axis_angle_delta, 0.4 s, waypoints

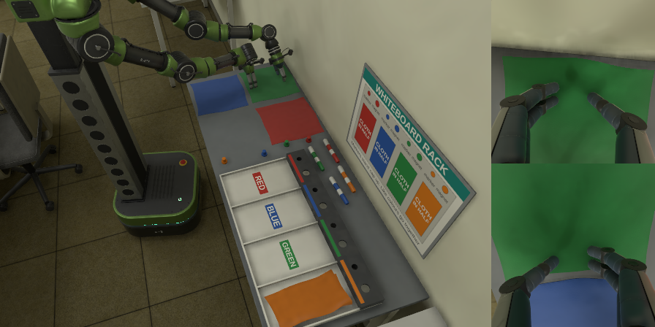R 597 201 18, 12 1 -99, 24 -97 2, 42, tips 0 -30 145, 12 29 147, -12 29 146. L 757 242 19, 22 10 -97, 25 -97 -5, 42, tips 0 30 146, 12 -29 147, -12 -29 147. Base. Camera 576 -1277 1227, -2 62 -78, 100 -4 -6

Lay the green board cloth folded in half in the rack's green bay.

right position: -0.1 0.0 -0.7; rotation: -0.85 -0.09 -0.52 1.0; thumb: 0.0 0.0 0.0; index: 0.0 0.0 0.0; middle: 0.0 0.0 0.0
left position: -0.1 -0.2 -0.8; rotation: 0.98 0.22 0.00 0.7; gripper: 4.2; thumb: 0.0 0.0 0.0; index: 0.0 -0.1 0.0; middle: 0.0 0.0 0.0
base: 0.0 0.0 0.0
